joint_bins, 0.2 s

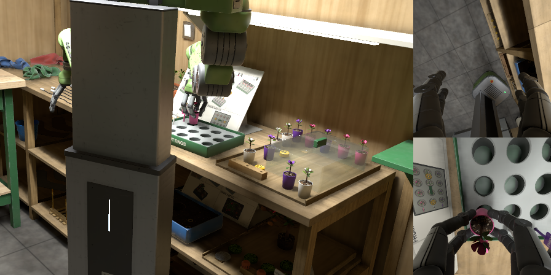R joints -26 43 22 39 132 131 -1, 610 60 919, 0 0 -100, -93 36 -1, 19, tips 19 -17 146, 18 17 146, -18 19 146, -18 -19 146. L joints 46 -33 93 56 113 157 -164, 332 461 948, 0 0 -100, 64 -77 0, 126, tips 18 74 147, 18 -74 147, -18 -74 147, -18 74 147. Torso joints 707. Base. Camera -1144 -560 1473, 90 29 -33, 33 -94 8

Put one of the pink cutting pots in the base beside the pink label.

128 128 128 128 128 128 128 8 128 128 128 128 128 128 128 128 128 128 129 127 128 128 128 128 128 128 128 255 128 128 128 128 128 128 128 128 128 128 128 128 128 128 128 128
